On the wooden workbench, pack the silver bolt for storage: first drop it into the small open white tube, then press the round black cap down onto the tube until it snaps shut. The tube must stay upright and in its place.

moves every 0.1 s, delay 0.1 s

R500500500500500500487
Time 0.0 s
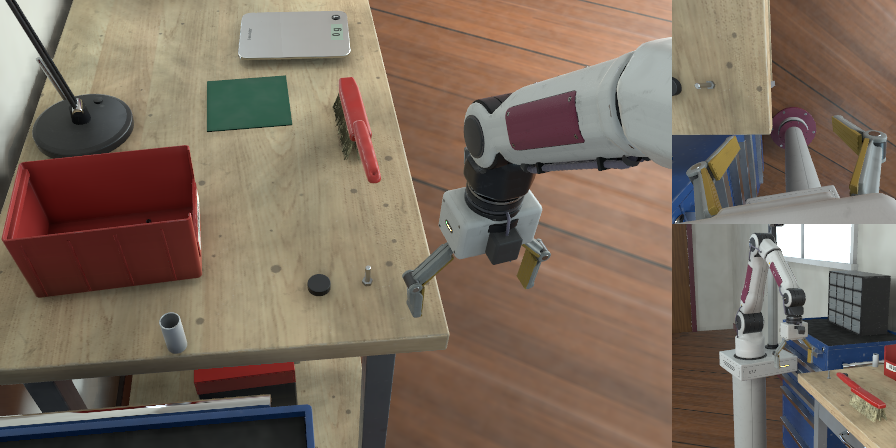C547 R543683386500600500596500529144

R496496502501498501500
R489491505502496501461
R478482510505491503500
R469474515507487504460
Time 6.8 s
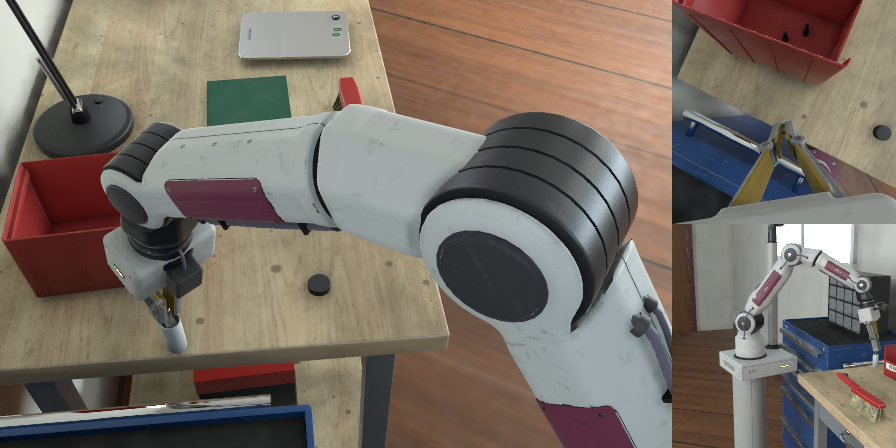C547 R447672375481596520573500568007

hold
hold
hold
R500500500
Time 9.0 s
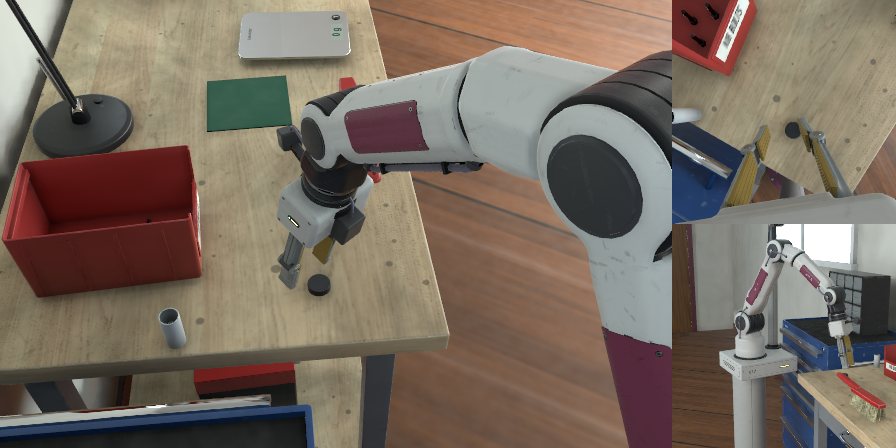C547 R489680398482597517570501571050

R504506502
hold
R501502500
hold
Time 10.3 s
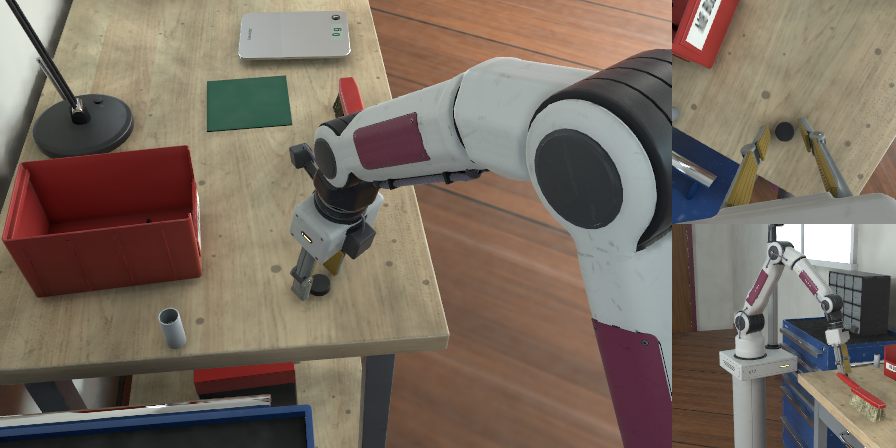C547 R493688400483597517570500571050

hold
R500500500500500500460
R500500500500500500460
R500500500500500500460
hold
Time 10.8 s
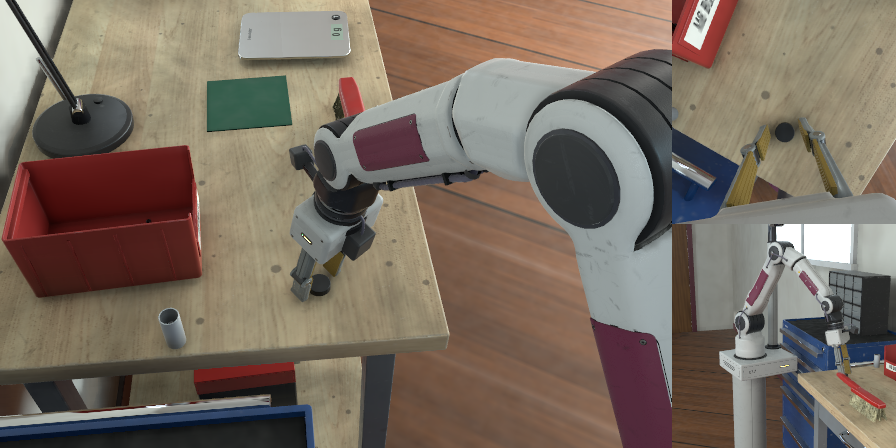C547 R493688400483597517570500571050

hold
R500500500500500500466
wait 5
R498492499
R494483497
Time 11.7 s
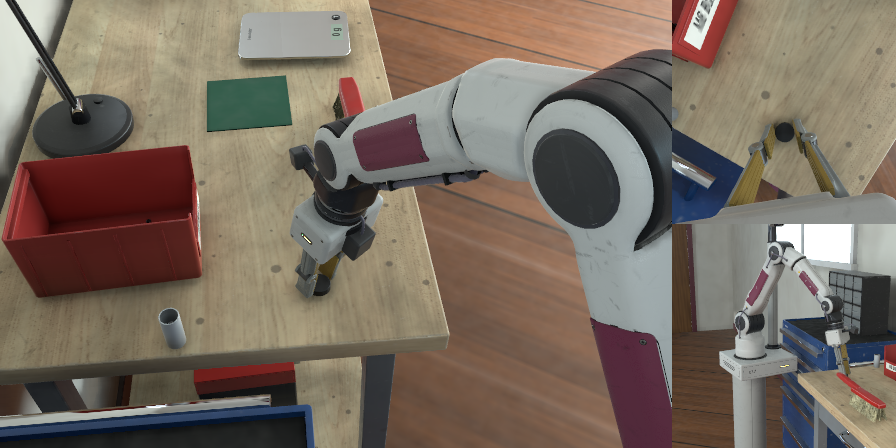C547 R493688400483597517570500571032

R481473491
R468471485
R455474478
R448479475
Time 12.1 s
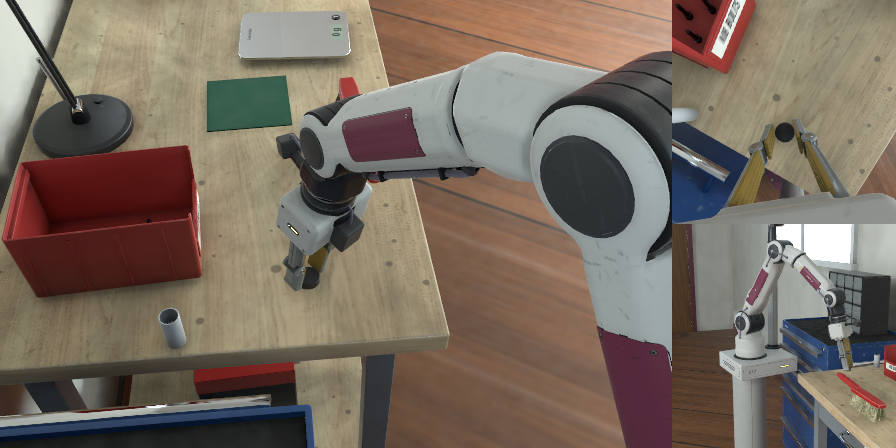C547 R488681397483597517570500571032

R444483473
R443485473
R444485473
R446486474
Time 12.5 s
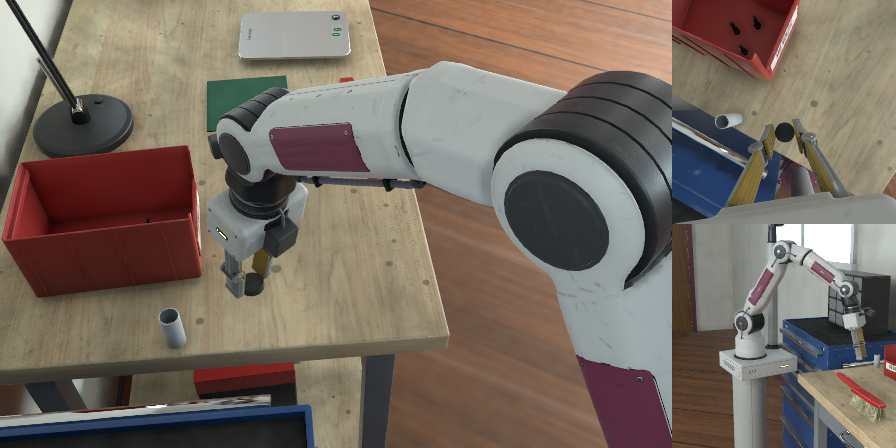C547 R469674388483597517570499571032

R453488477
R462492481
R473496487
R481500491
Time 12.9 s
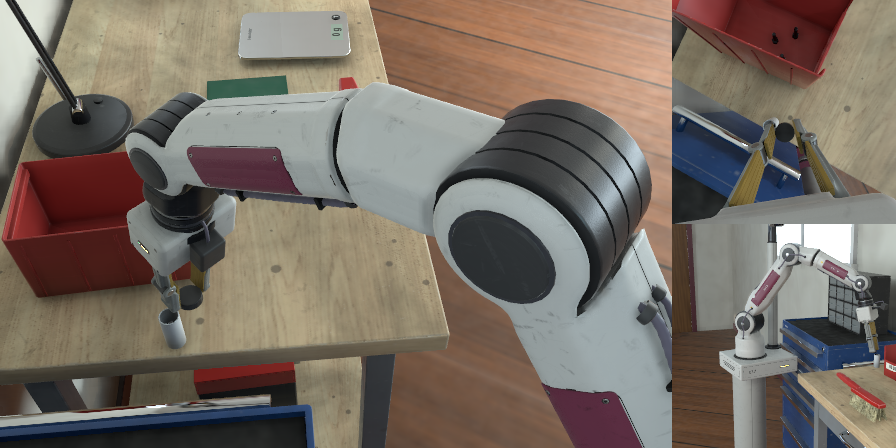C547 R452669380483597517570500571032

R489503495
R494504497
hold
hold
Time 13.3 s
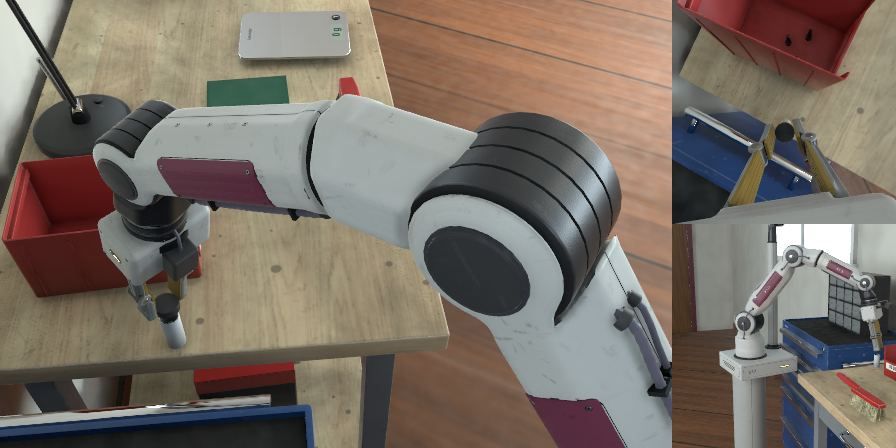C547 R447670377483597517570500571032

hold
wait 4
R500502501
R500504501
R500507501
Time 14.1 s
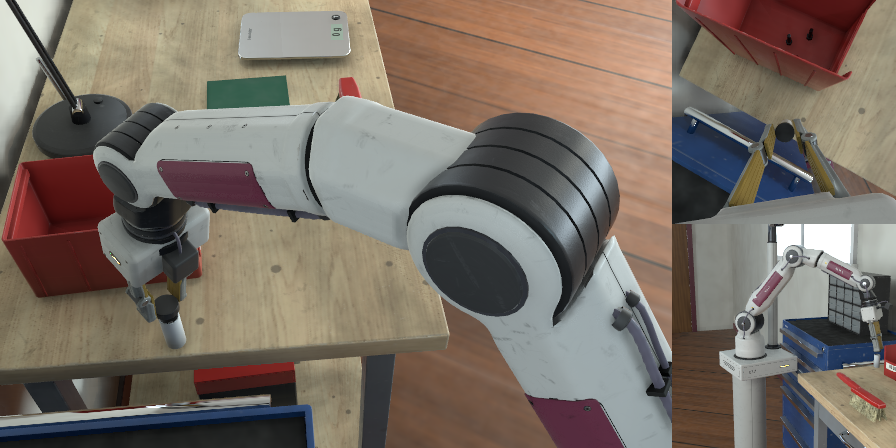C547 R446670377482597517570500571032

R500508500
R500509500
R500509500
R500509500
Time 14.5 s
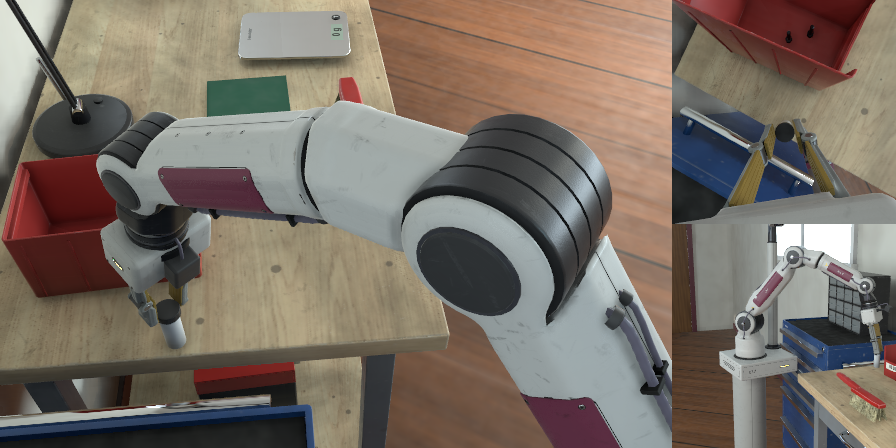C547 R446673378483597517570500571032

R500509500
R500509500
R500508500
R500509500
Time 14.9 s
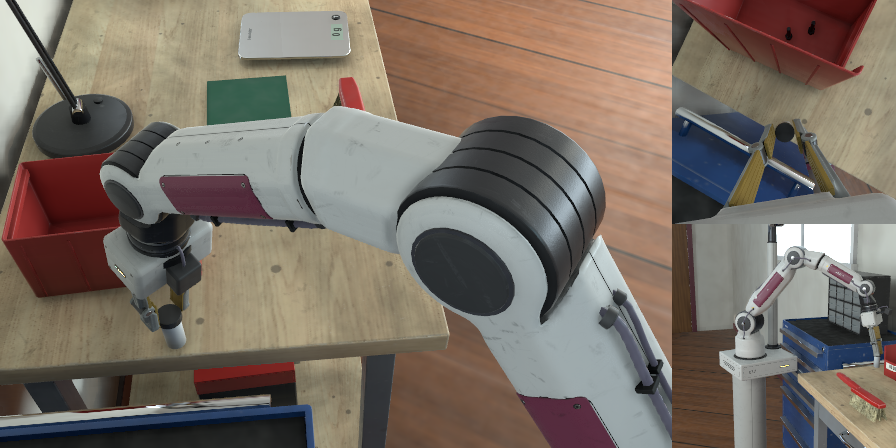C547 R446676378482597517570500571032

R500510500
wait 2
R500505500
R500501500500500499518
R500500500
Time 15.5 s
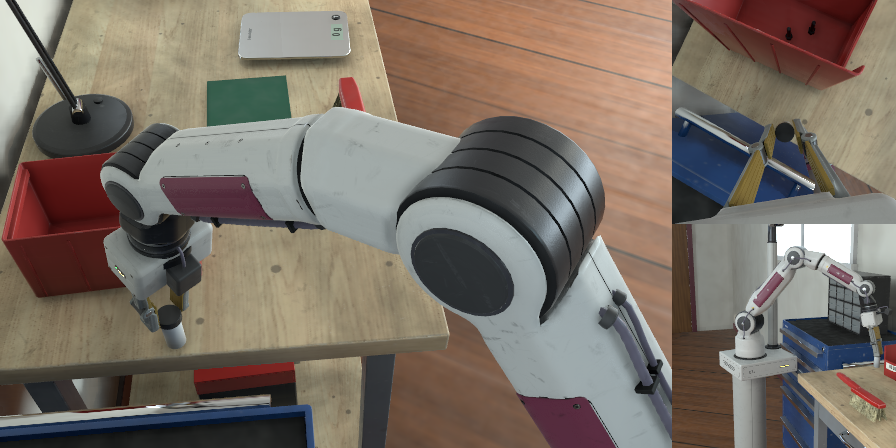C547 R446676378482597517570500571032

hold
R501500500
hold
hold
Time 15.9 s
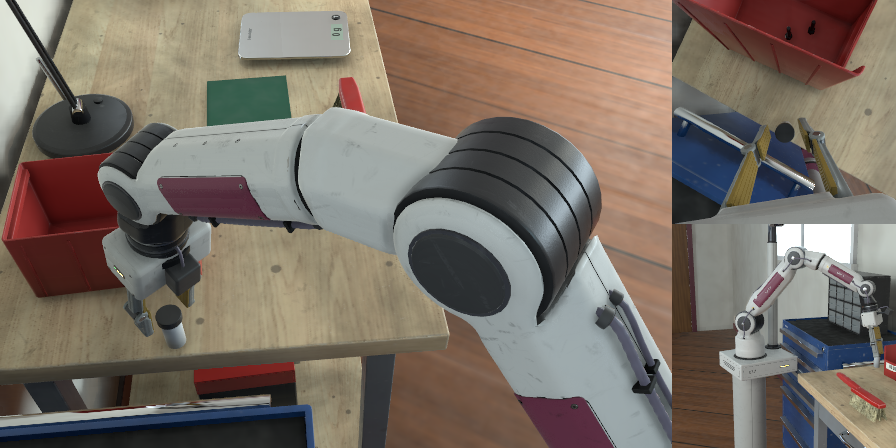C547 R446676378483597517570500571050

R500498500
R500492500
R500483499500500501508
R501471498501500502500
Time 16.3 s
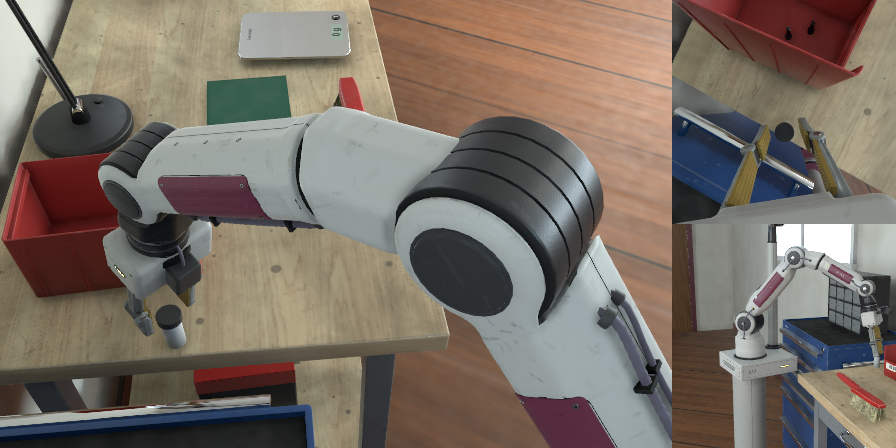C547 R446675378483597517570499571050

R502463497502500503517
R504463497503500503500
R504469496504500503503
R504477497503500503500
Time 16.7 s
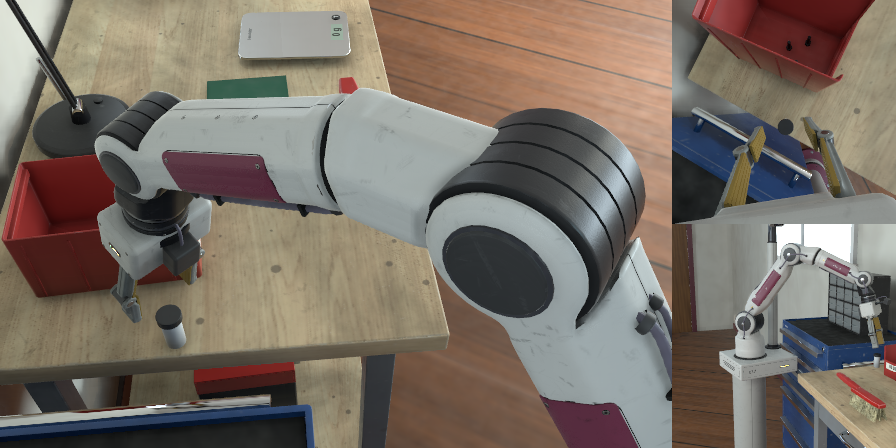C547 R447664377480596519570500571067

R502484497502500503500
R502489499
R501493499501500501500
R501496499
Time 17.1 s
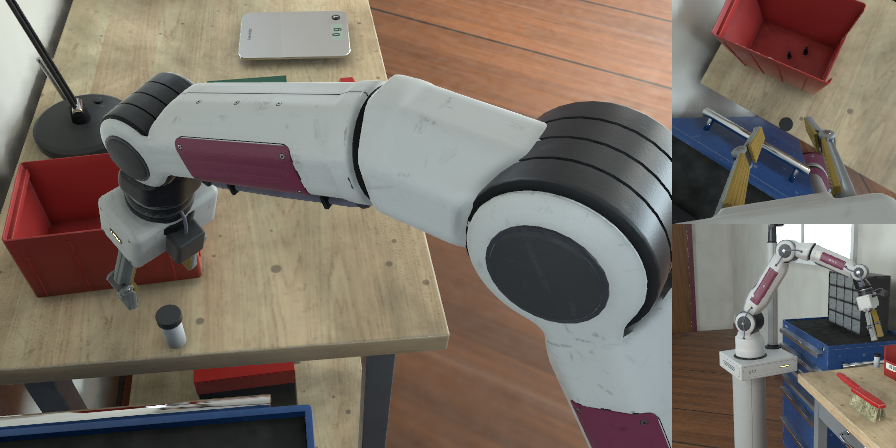C547 R448657376477595522570501571070

R500498499501500500505
hold
hold
hold
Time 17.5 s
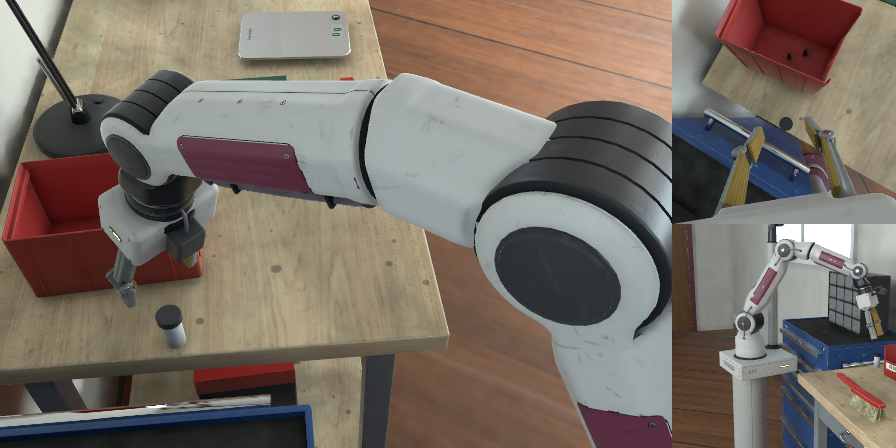C547 R448656376477594523570500571071

R500500500500500500497
hold
hold
hold
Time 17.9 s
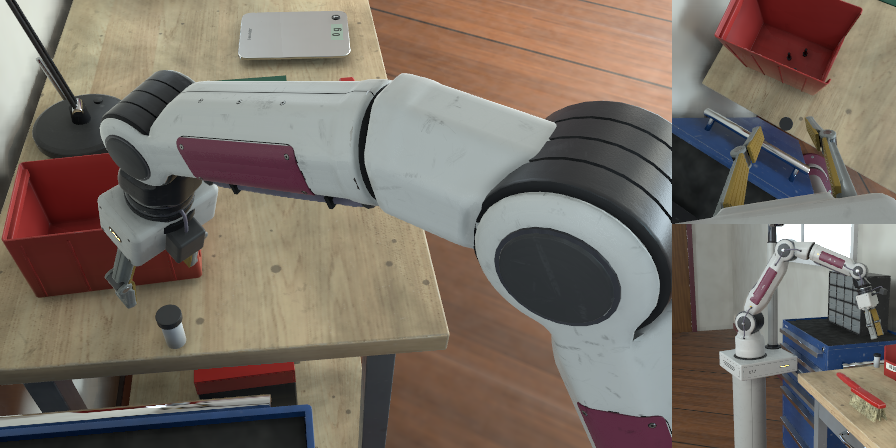C547 R448656376477594523570500571072

hold
hold
hold
hold
